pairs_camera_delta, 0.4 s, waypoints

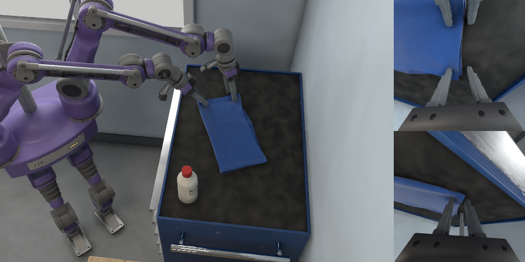R 25 -114 1499, 58 40 71, -36 -65 66, 25. L 129 -140 1519, 18 65 74, -38 -64 66, 38. Camera 1134, 0 -61 -79

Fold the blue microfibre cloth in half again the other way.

R: position x=+0 y=+3 z=+3 rotation rx=+0.2 ry=-0.5 rz=-0.1 grip=-20 | L: position x=+1 y=+3 z=+4 rotation rx=+0.0 ry=-0.4 rz=+0.3 grip=-38
